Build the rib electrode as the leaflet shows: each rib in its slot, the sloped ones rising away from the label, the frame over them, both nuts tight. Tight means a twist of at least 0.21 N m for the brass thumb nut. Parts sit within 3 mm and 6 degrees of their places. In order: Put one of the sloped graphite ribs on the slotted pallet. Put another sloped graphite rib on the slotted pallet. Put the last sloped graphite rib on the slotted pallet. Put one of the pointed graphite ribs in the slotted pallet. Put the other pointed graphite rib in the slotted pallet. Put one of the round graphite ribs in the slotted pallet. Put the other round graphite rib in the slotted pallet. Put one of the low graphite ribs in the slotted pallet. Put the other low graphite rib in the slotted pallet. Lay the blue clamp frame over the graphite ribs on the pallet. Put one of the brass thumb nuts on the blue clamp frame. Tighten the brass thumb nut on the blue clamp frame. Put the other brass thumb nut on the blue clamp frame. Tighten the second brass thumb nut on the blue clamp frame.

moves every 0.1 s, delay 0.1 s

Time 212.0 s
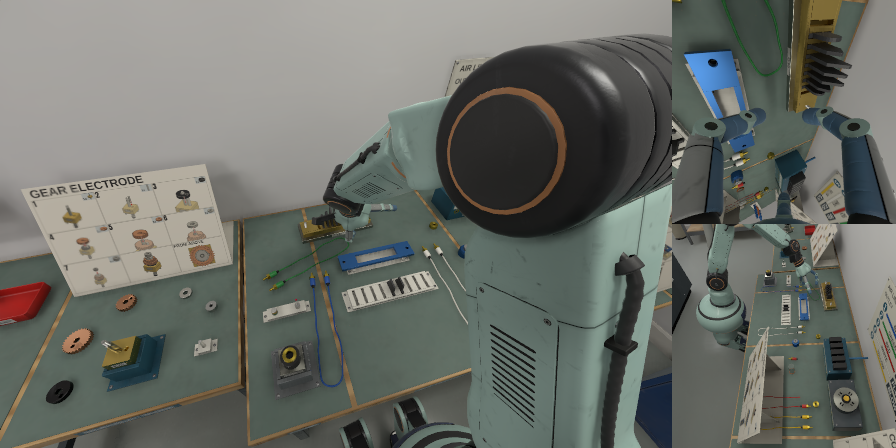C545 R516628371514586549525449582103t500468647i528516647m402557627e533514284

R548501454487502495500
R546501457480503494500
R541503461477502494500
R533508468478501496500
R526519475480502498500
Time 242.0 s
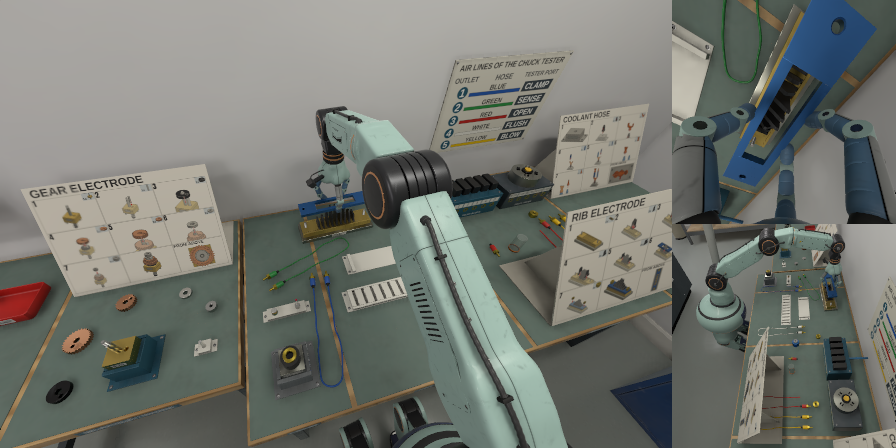C545 R496632406500600499471501596056t500457647i525519645m475519645e522556325

hold
hold
R500504499
R500509498i496488497m504487497
R500512498
R500512498500499500500
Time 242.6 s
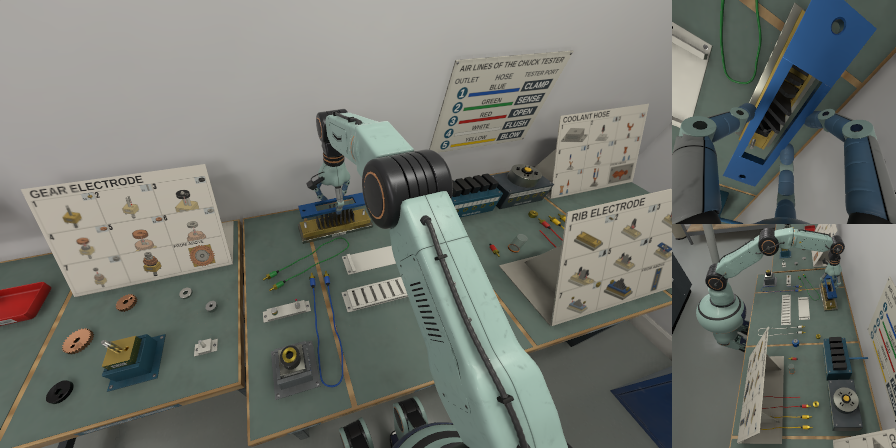C545 R496634405500600500471501596056t500457647i526519645m474519645e522556325

R500512499
R501512499
R501512499
R500510499i497488498m503487498
hold
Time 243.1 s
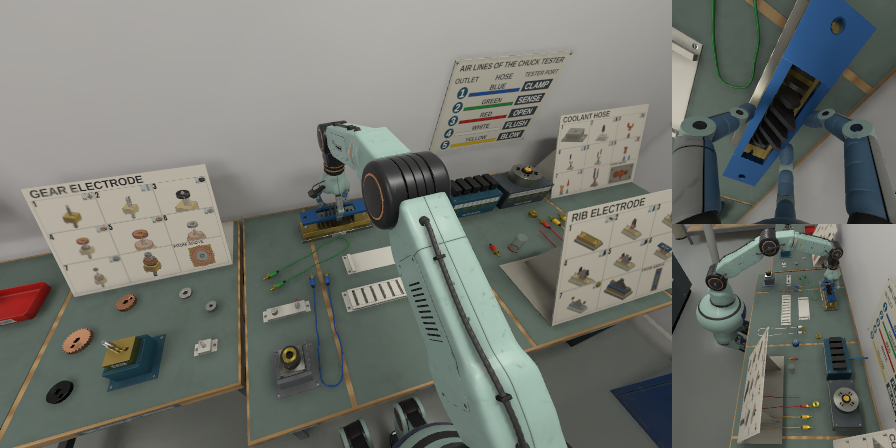C546 R496641405500600500470500596056t500456647i526519645m474519645e522557325

R500501500
hold
hold
Ri498488498m503487497
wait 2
R500500500
R499501501i499487498m502487497
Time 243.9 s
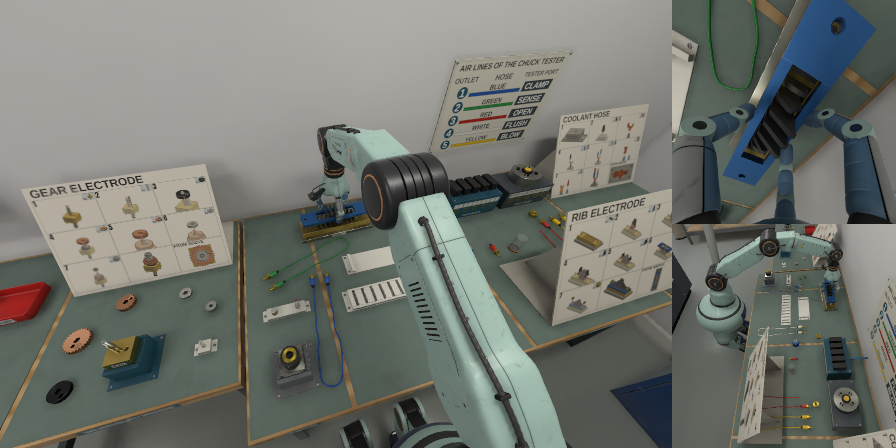C546 R496642405500600500470500596056t500456647i526518645m474519645e522557325

R499503501
R500504500
R500505500
R500505500
R500505500
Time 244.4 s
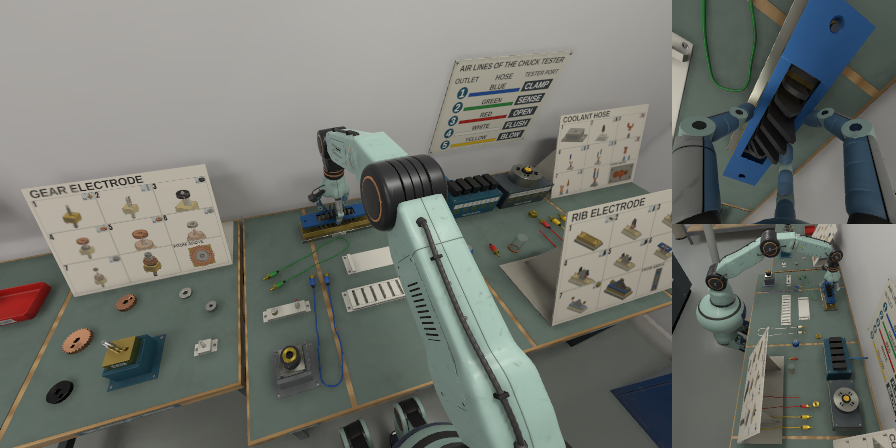C545 R496644405500600500470500596056t500456647i526518645m474518645e522559326

R501506499
R500506499
R500505500
R500505500
R501505500
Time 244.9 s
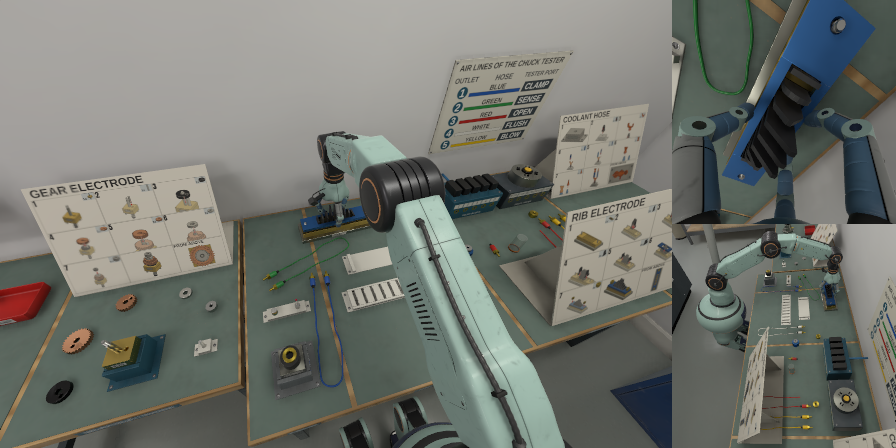C546 R496648405500600499471501596056t500456647i526518645m474518645e522560326

R500504499
R500504499500500500500
R501505500
R500499500
hold
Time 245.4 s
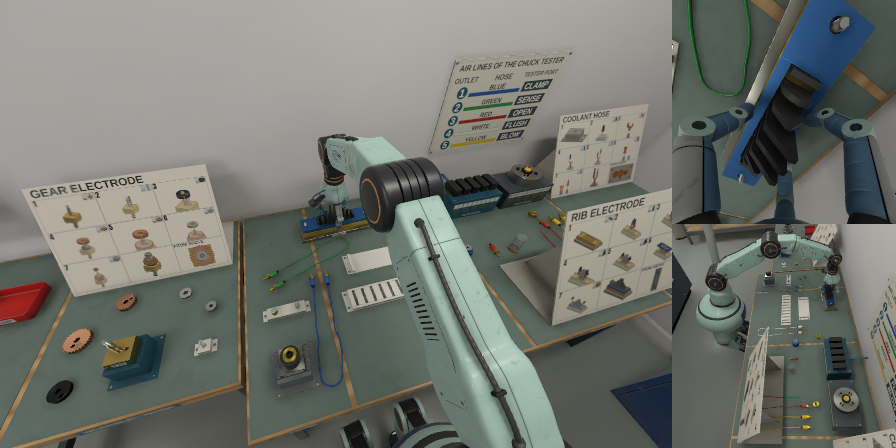C545 R496649405500600500471500596056t500455647i526517645m474518645e522560327

R500500500
hold
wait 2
Rt500514497i499493499m502492499
R501501499t500504500i500498500m500498500
Rt500499500i501501500m499501500
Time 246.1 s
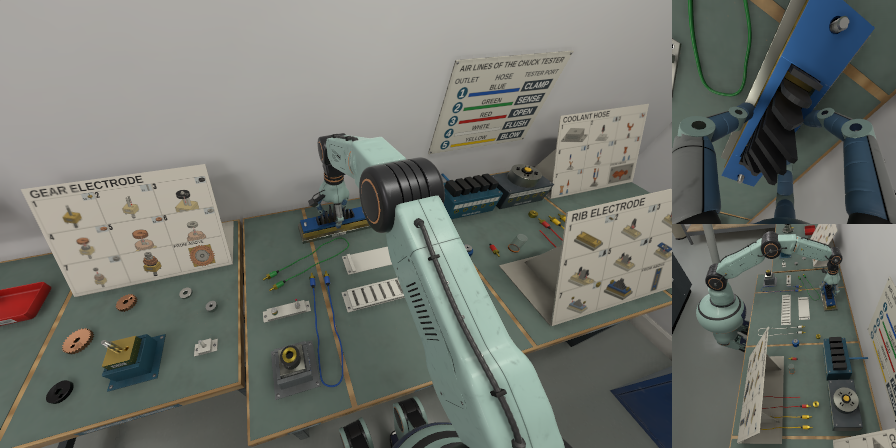C545 R496649405500600500471500596057t500455647i526518645m474518645e522560327

Rt500497500i503501500m497501500
Rt500495500i507502500m493502500
Rt500490499i518507501m483506501
Rt500494499i521508501m481507501
Rt500501500i518507501m488505501
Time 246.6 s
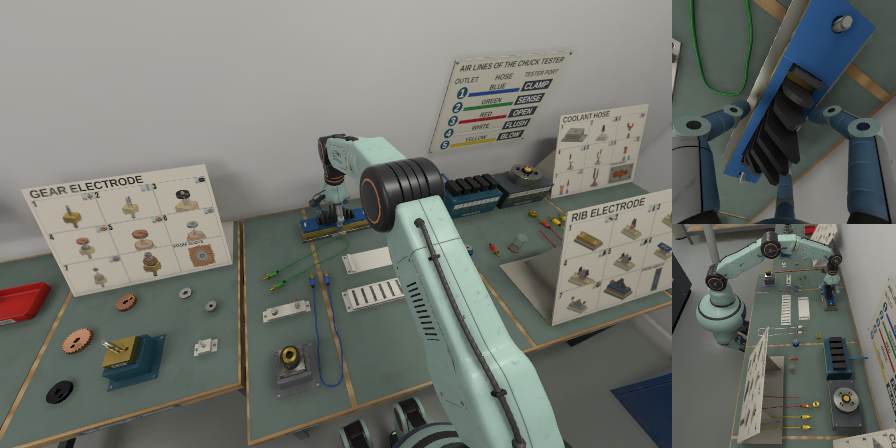C545 R496649405500600500471500596077t500447647i537523646m463523646e522560327

Rt500504500i505502500m496501500
Ri498499500m501499500
hold
hold
hold
R500489500t500507500i494496500m506496500
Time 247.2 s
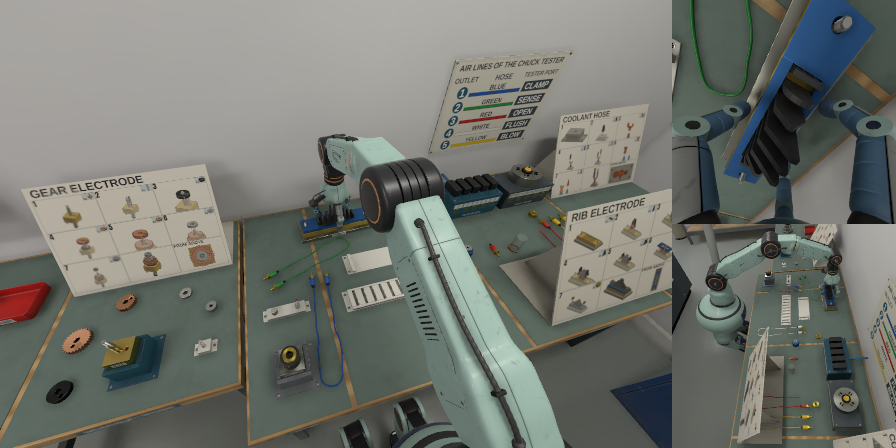C545 R496649405500600500471500596086t500450647i544526646m456525646e522560327

R500477500t500512500i489494500m511494500
R501467500t500512500m511494500
R505462500501500500500t500510500i490494500m509495500
R516465499506497502500t500503500i496498500m504498500
R527474497512493503500t500504500i497498500m503498500
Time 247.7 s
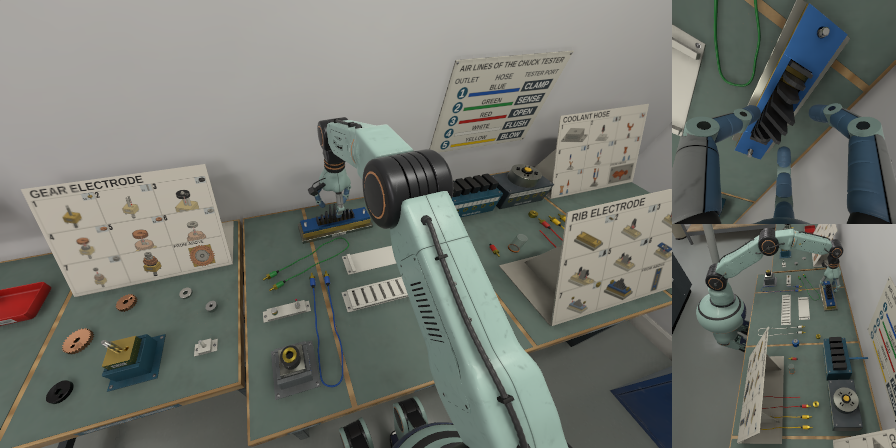C546 R498634405500600502470498595058t500464647i533519646m468518646e525550322

R539485496517491502500t500503499i497498499m503498499
R546495495519490501500t500509498i491495498m510494498
R552499495522489499500t500502500i498499500m503499500
R555500494522488497500t500506499i493496499m507496499
R560500494519488493500t500496501i503502501m496503501
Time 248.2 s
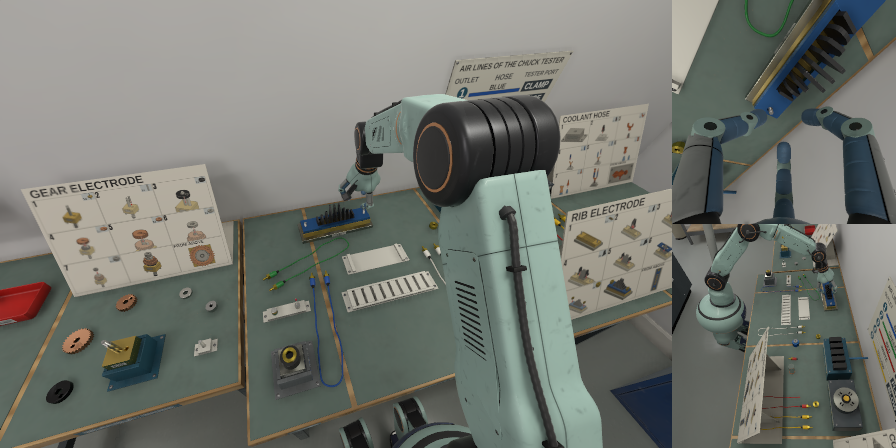C545 R518629404494595532456469584044t500470645i526515645m475514645e535530308

R565500495513489489500i503502501
R566500496503489488500m495503501
R564501497493489488500i502501501
R561501499484488489500
R559501499478489492500
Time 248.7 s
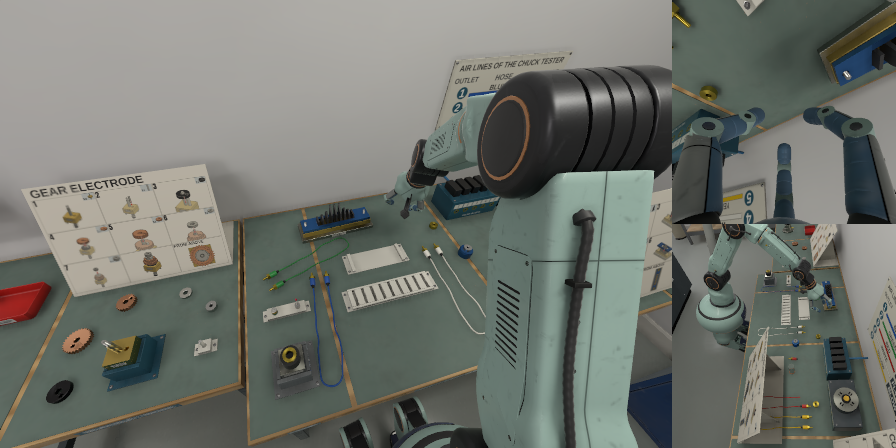C545 R556629402501591542431470565051t500466646i529517646m471517646e549526304

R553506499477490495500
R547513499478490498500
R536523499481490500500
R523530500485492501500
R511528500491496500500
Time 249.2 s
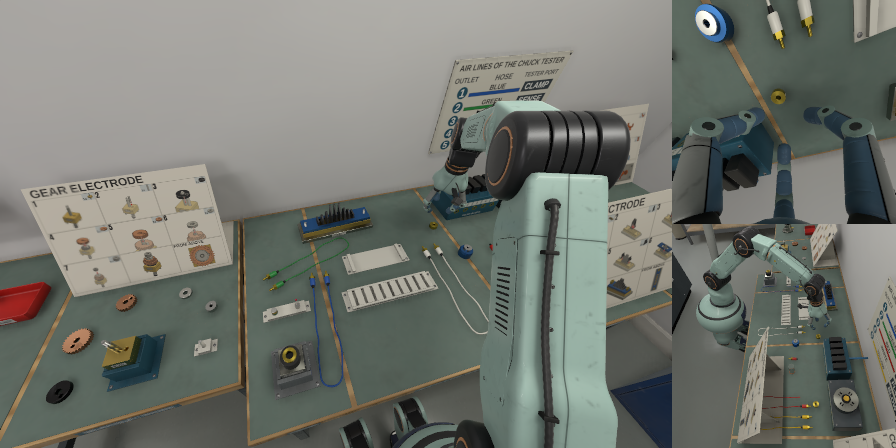C546 R579634400501600508418496557052t500466646i529517647m471517646e559539317

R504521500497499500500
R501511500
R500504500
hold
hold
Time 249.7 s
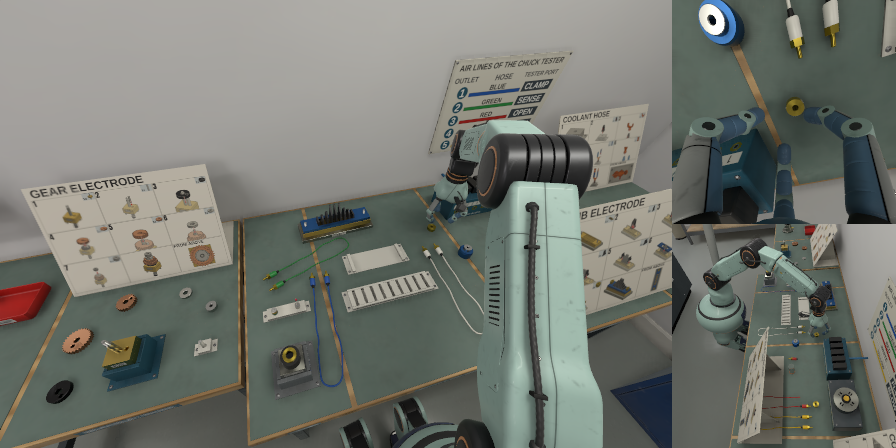C545 R583644400500600500416500554052t500466646i529517647m471517646e562548323

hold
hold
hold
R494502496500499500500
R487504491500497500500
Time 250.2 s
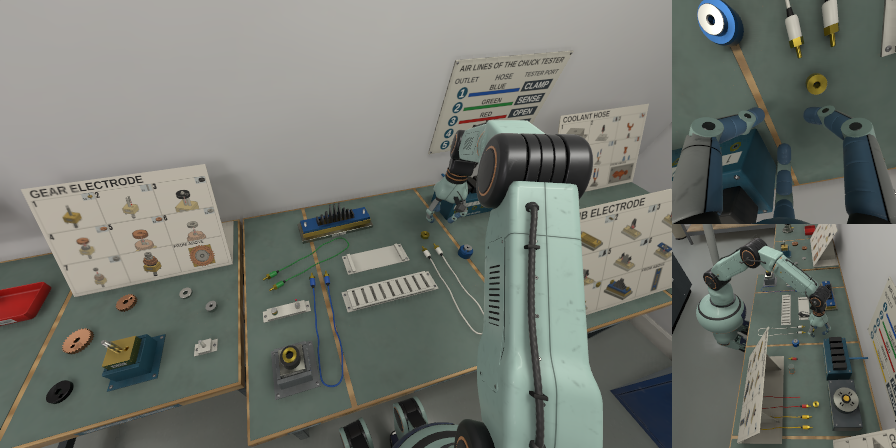C545 R582644400500600500416500554052t500466646i529517647m471517646e562548323

R482507487500497500500
R481511485500497500500
R486518489
R493521495
R497520498
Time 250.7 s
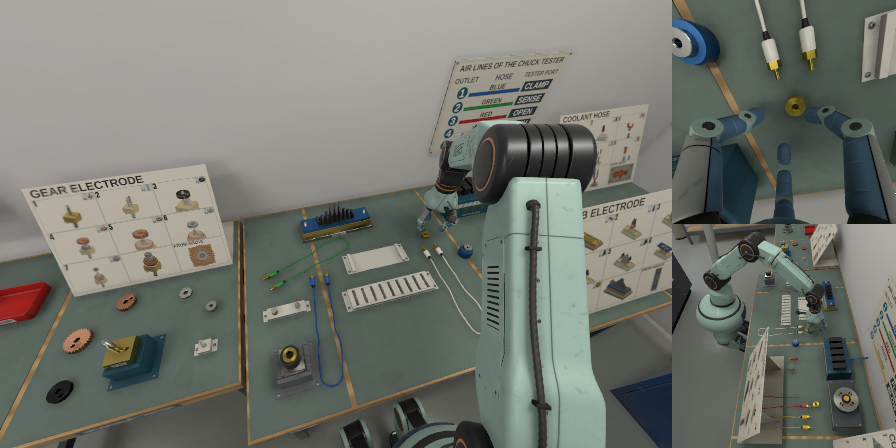C545 R574650394500600500413500550052t500466646i529517647m471517646e557544321

R499514500
R500509500
hold
hold
hold
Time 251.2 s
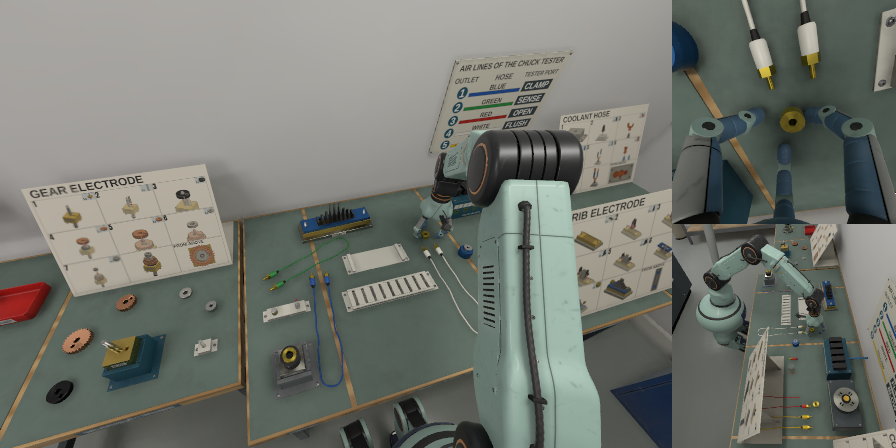C545 R574656393500600500413500550052t500466646i530517647m471517646e557546323

hold
R500490500
R500481499
R497478496
R495483493
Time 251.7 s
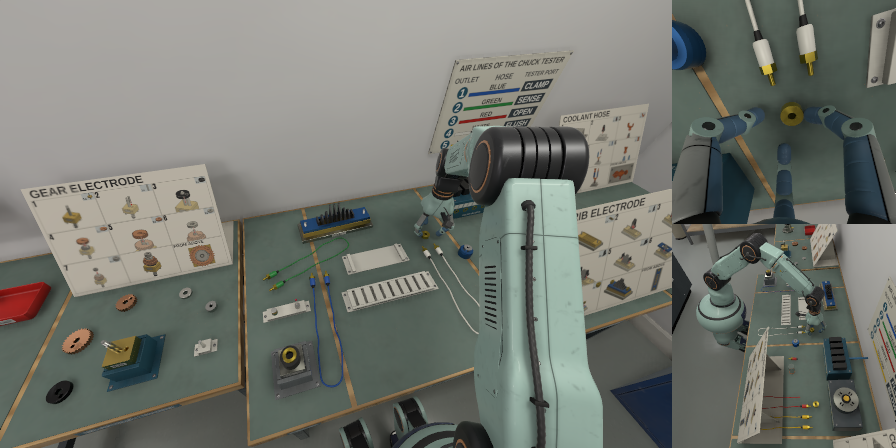C546 R574652393500600500413500550052t500466646i530517647m471517646e557544321

R495499493
R496515495
R498521498
R499517500
R500509500
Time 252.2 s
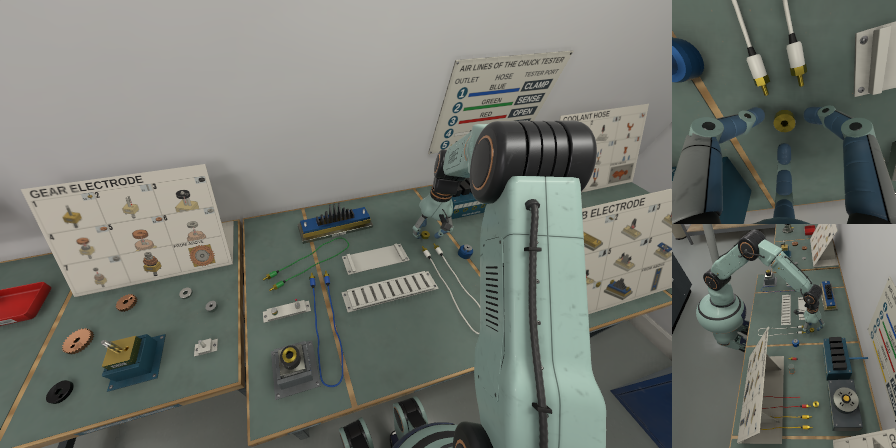C546 R572653390500600500413500550052t500466646i530517647m471517646e556542320

R500503500
hold
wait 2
Rt500511500i489494500m510494500
hold
Rt500512500i489494500m510494500
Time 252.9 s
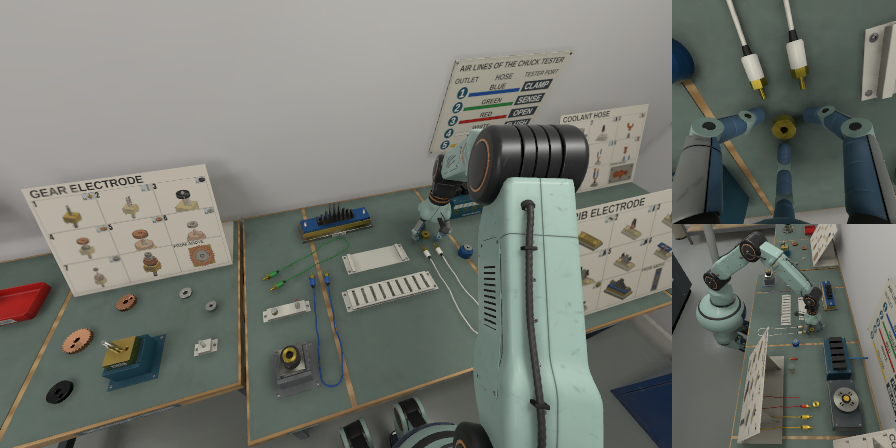C545 R571655391500600500413500550042t500472647i525515647m475515647e556544321

Rt500501500i497498499m502499500
Rt500505498i493495497m507496497
Rt500501500i499499500m504497500
Rt500499500i501500500
Rt500502499i497498498m501499499
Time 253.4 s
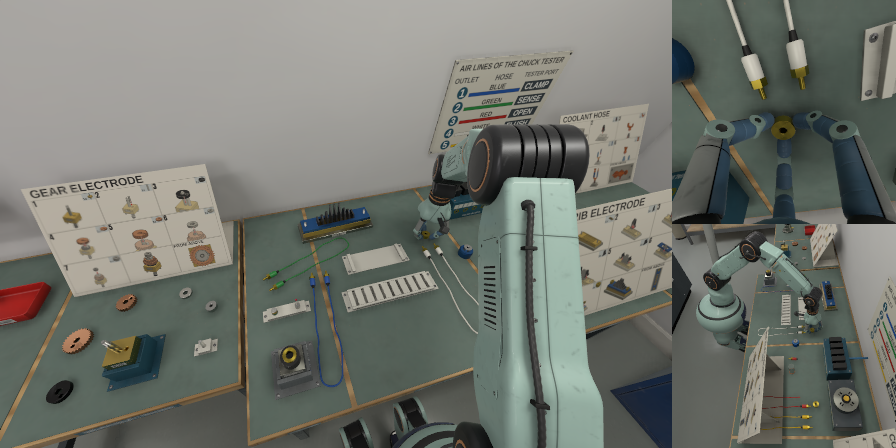C545 R571655391500600500413500550026t500478646i518510647m483510646e556544321

Rt500507497i490494495m507496496
Ri491495496
Rt500507497i491495496m508495496
Rt500508497i491495496m509495495
Ri490494496m509494495
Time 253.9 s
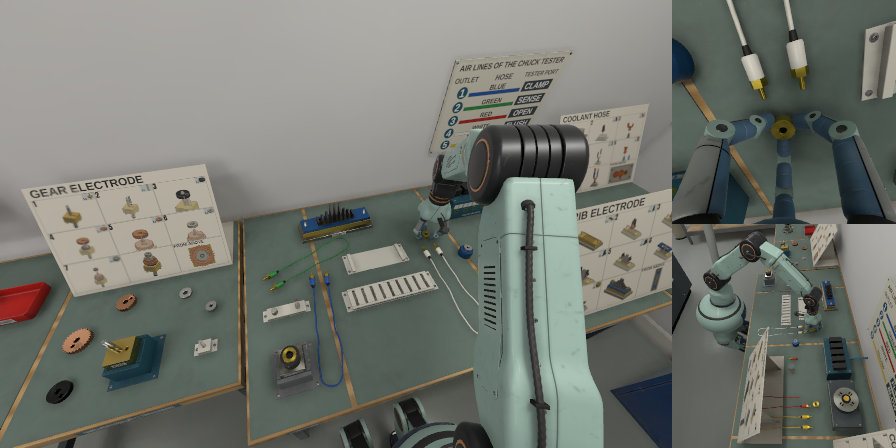C545 R571655390500600500413500550024t500479646i517510645m484510645e556544321

hold
Ri490494495
R500494500
R500485500
R500473499500498500500
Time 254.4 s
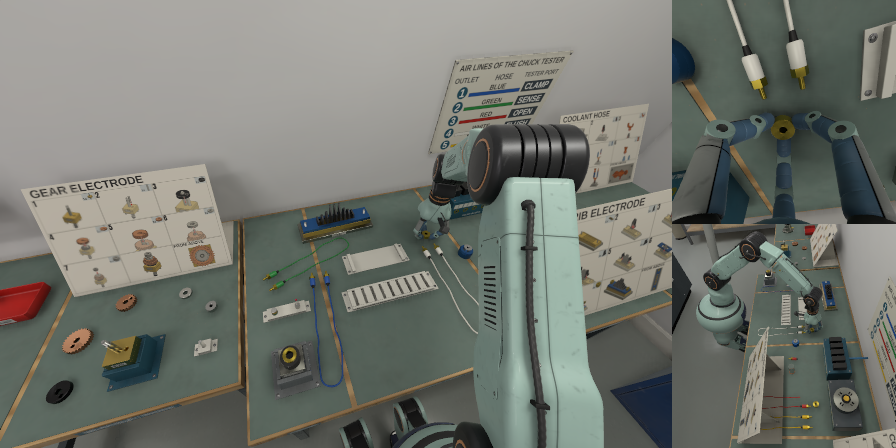C546 R571655390500600500413500550023t500479646i516509646m484509645e556543320

R500461499501495499500
R495455500507488498500t500510496i489494494m510494495
R486455499515478496500t500511495i487493493m512493494
R474463498520473494500t500512495i487492493
R461475499521472493500m513493493
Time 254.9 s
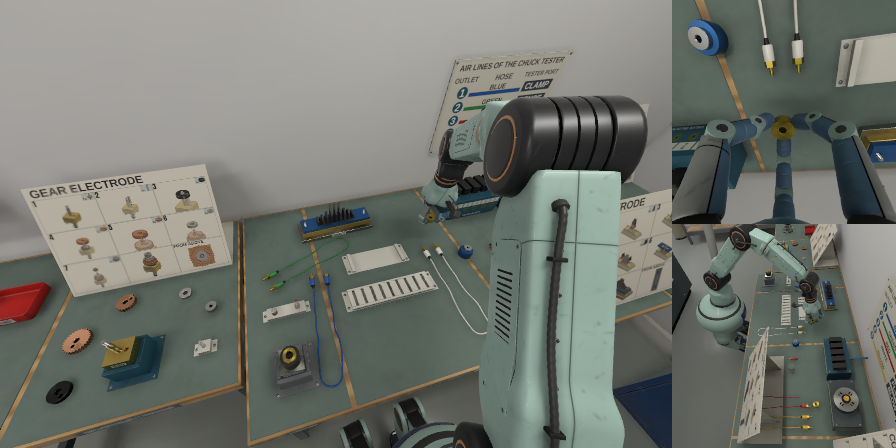C546 R567632391503599517404498526023t500479646i516510645m484509645e550525304

R451488500520471492500
R444496501519469491500
R440499501516467491500
R437500502509466490500
R437500503504467489500
